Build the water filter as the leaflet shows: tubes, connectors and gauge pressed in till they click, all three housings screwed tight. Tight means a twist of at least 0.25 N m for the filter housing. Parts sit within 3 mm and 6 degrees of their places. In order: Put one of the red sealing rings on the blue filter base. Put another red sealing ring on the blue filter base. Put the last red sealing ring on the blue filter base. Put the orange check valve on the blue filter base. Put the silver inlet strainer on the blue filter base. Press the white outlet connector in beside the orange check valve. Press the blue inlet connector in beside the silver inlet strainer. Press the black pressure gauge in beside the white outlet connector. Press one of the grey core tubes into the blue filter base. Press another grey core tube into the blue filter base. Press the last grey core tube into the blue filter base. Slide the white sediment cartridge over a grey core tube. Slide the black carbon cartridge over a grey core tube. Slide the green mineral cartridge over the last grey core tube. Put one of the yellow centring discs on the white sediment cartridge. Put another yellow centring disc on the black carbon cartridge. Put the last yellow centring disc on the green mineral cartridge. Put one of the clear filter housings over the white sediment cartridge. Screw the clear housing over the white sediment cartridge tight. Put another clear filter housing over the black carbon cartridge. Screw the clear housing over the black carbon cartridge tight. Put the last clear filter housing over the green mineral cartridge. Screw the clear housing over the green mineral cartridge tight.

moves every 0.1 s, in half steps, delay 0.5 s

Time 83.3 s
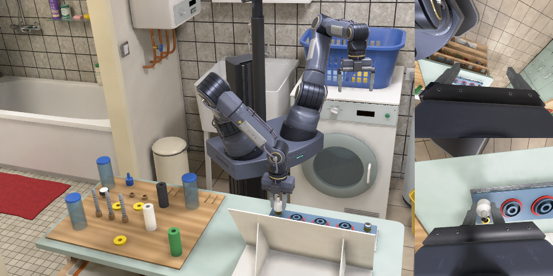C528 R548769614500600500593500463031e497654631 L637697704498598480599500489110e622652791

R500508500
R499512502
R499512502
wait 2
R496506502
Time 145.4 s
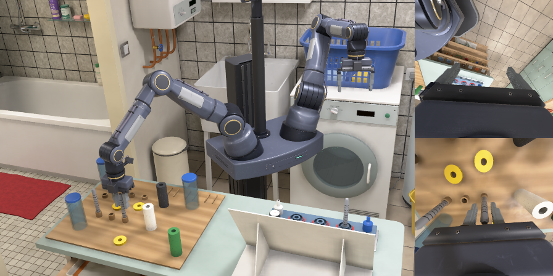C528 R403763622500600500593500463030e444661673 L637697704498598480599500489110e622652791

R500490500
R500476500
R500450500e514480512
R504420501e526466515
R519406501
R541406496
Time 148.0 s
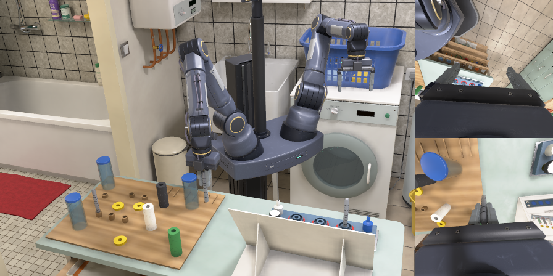C528 R486736609500600500593500463014e479635674 L637697704498598480599500489110e622652791

R608504483
R608506483e528544411
R607508485e539544416
R610508487e555540421
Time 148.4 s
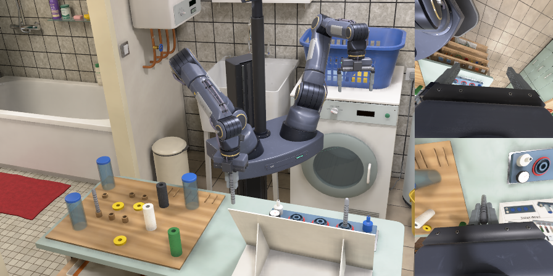C528 R510738605500600500593500463014e471642662 L637697704498598480599500489110e622652791

R607508487e566536431
R607508485e573536438
R605510483e578538444
R603510482e583538452
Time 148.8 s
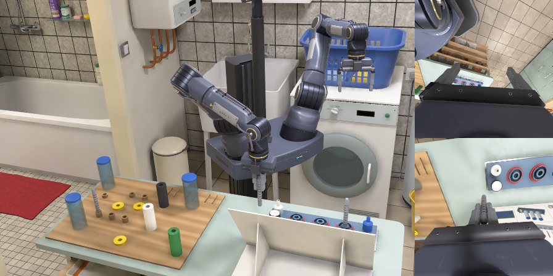C528 R534739601500600500593500463014e475651643 L637697704498598480599500489110e622652791

R595514484e579536461
R585522487e573536470
R560526492e555530479
R528526497e528522487
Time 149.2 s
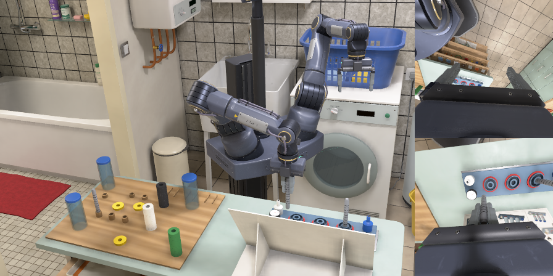C528 R558741598500600501593500462014e489660627 L637697704498598480599500489110e622652791

R504520501
R497512501
hold
R497500501
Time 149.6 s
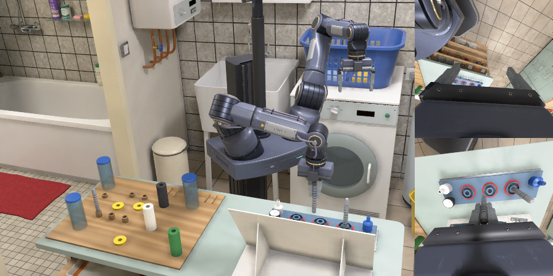C528 R579745594500600501593500462014e507668618 L638697704498598480599500489110e622652791

hold
hold
hold
hold
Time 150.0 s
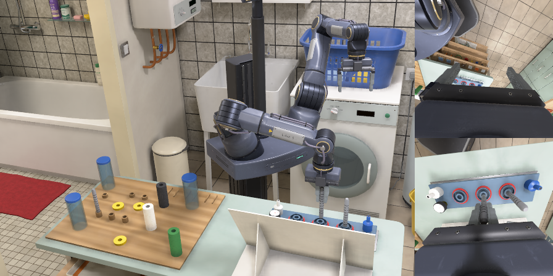C528 R583750594500600500593500463014e511671616 L637697704498598480599500489110e622652792

hold
R496498502
R495498504
R496498502
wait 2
R501504503
R501510506
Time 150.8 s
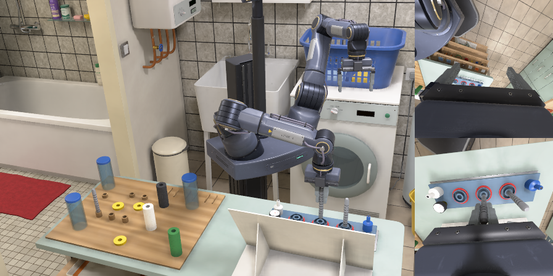C528 R583750594500600500593500463014e510671616 L638697704498598480599500489110e622652791

R499516504
R499518502
R497516501
R497512501
hold
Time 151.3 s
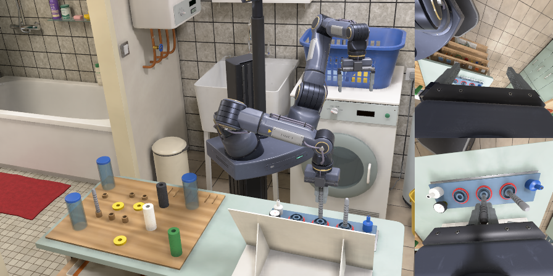C528 R583750594500600500593500462014e510671616 L638697704498598480599500489110e622652791

hold
hold
R498506503
R498512503
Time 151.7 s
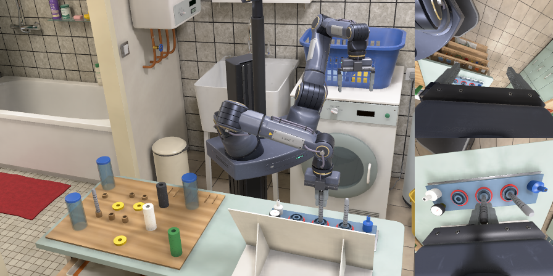C528 R583754594500600500593500462014e511673616 L638697704498598480599500489110e622652791

R498512503
R498510503
R498506503
R498504503
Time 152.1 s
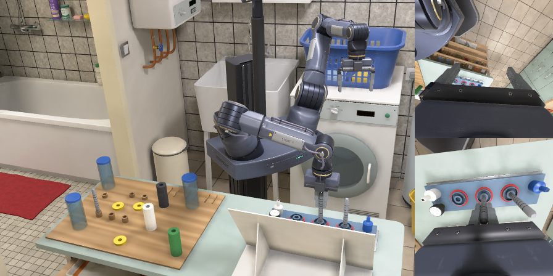C528 R583755594500600500593500462014e511673615 L638697704498598480599500489110e622652791

hold
hold
R498506503
R498508503
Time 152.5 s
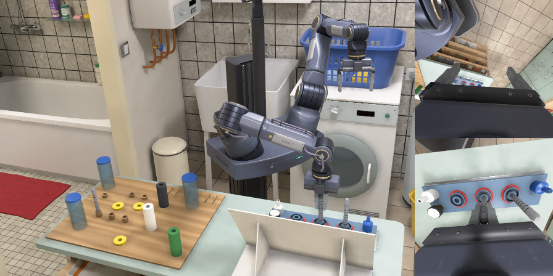C528 R583757594500600500593500463014e511674615 L638697704498598480599500489110e622652791

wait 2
R498506503500500500509
R498502503
R498498503
R498494503
R498494503500500500509
R498494503500500500509
R498494503500500500509
R498494503500500500509
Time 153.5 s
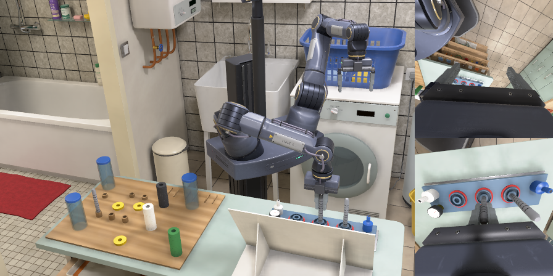C528 R583757594500600500593500463014e511674615 L638697704498598480599500489110e622652791

R498494503500500500509
R498494503500500500509
R498494503500500500516
hold
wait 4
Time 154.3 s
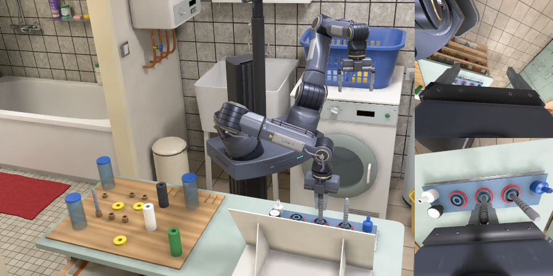C528 R583757594500600500593500462029e511673615 L638697704498598480599500489110e622652792

R499484502
R499464502e495492504
R501436503
R496414502
R478412504
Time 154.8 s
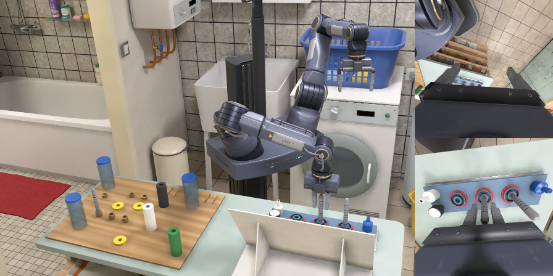C528 R583757594500600500593500462030e511673615 L638697704498598480599500489110e622652791

R453422509e456462526
R422448515
R398468519
R392486522
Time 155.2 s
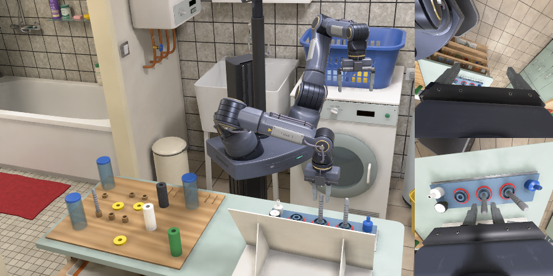C528 R583744594500600500593500463030e510668618 L638697704498598480599500489110e622652791

R391498523
R392504524e426470561
R388506524e431470571
R388504524e446464581
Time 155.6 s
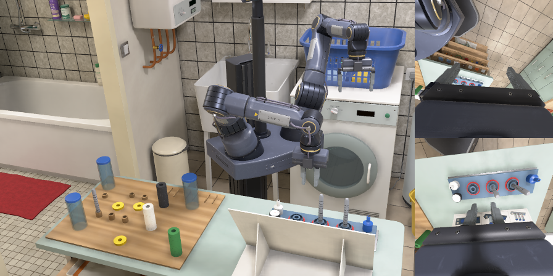C528 R570732597500600500593499462030e500661623 L638697704498598480599500489110e622652791

R391500523e461460587
R389500522e477458593
R387504521e494458592
R387504521
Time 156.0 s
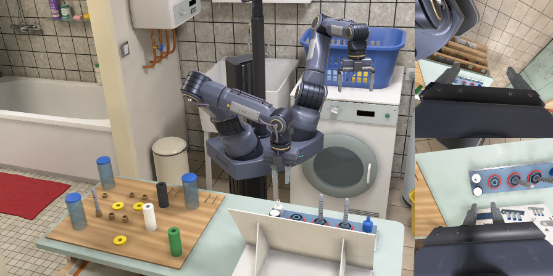C528 R543732602500600499593499462030e479651641 L637697704498598480599500489110e622652791

R389502522
R389504522
R392504522
R390504520
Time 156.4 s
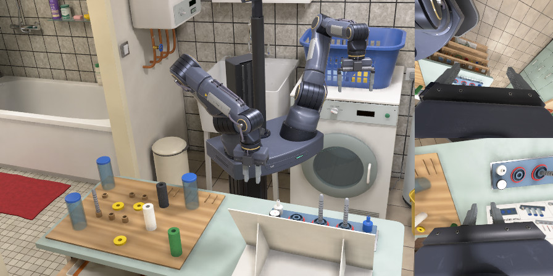C528 R522732606501600500593499463030e473644656 L637697704498598480599500489110e622652791

R393504520
R391504519
R391506519
R388506519
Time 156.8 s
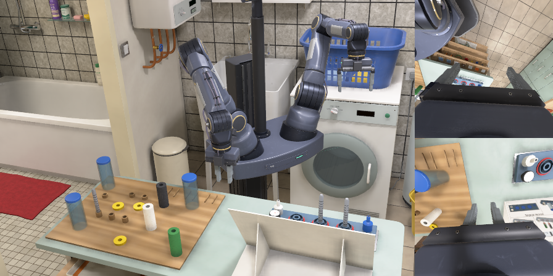C528 R497734610501600500593499462030e480635674 L637697704498598480599500489110e622652791

R390504520
R393506523
R393506523
R393506520
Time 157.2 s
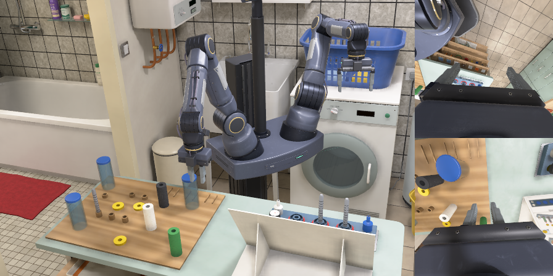C528 R474735614501600500593499462030e486632678 L637697704498598480599500489110e622652791

R392504522e450524496
R391506526
R390508528
R392506524
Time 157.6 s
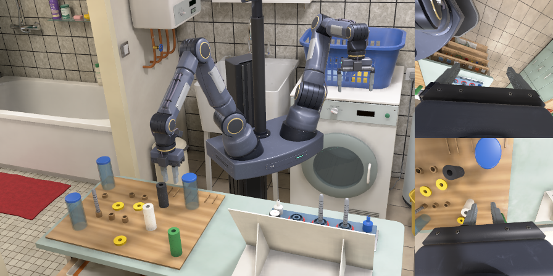C528 R446736619501600500593499462030e479635675 L637697704498598480599500489110e622652791

R391504523
R395504521
R393504523e436550503
R393504523e435558504
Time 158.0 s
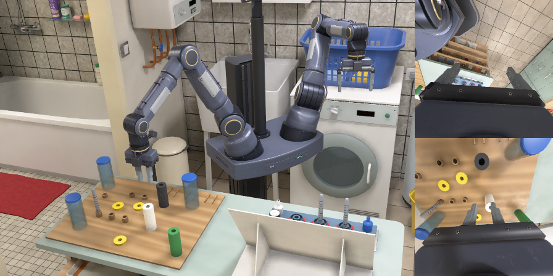C528 R426737623501600500593499463030e471639675 L637697704498598480599500489110e622652791

R392506522
R404514518
R421524514
R453528509
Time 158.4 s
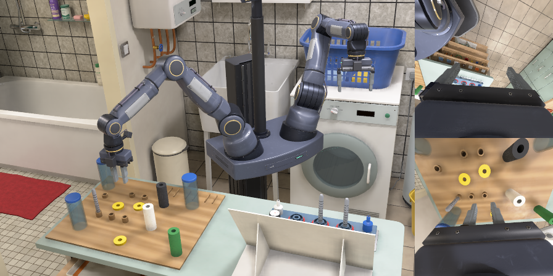C528 R401739628501600500593499463030e458647674 L637697704498598480599500489110e622652791

R481526504
R497516501
R503508499
hold
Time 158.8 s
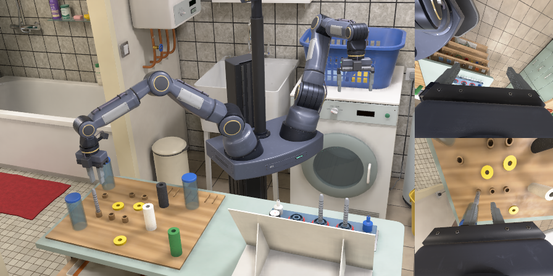C528 R379741633501600500593499462030e444662674 L637697704498598480599500489110e622652791

hold
hold
hold
hold
